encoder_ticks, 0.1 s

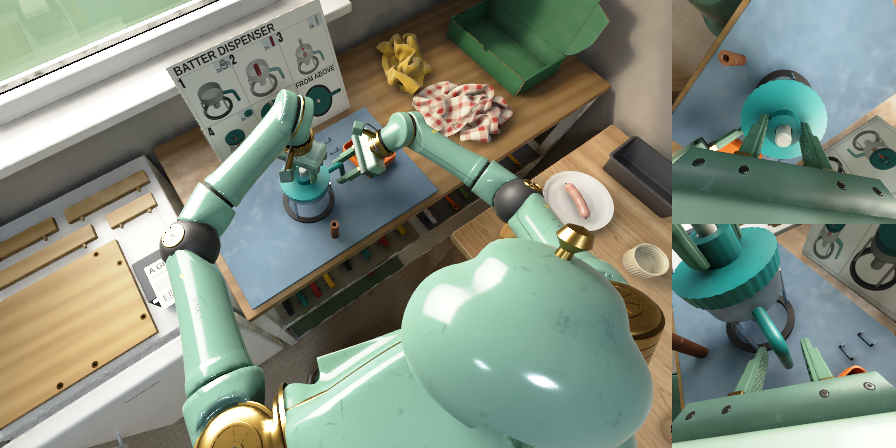R joints 60 21 -58 65 -106 70 -83, 586 -37 60, 10 74 -66, 99 -10 4, 46. L joints 86 13 -77 71 -144 119 154, 551 64 149, 0 0 -100, 66 75 0, 42. Torso joints 351. Base. Camera 106 109 877, 38 -10 -92, -30 -95 -2
2735,2291,1393,2784,841,2849,1109,46,3023,2199,1177,2858,410,3404,3803,42,351,0,0,2048

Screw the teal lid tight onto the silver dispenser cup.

2729,2281,1399,2776,832,2844,1113,6,3018,2197,1176,2852,411,3402,3803,33,350,0,0,2048
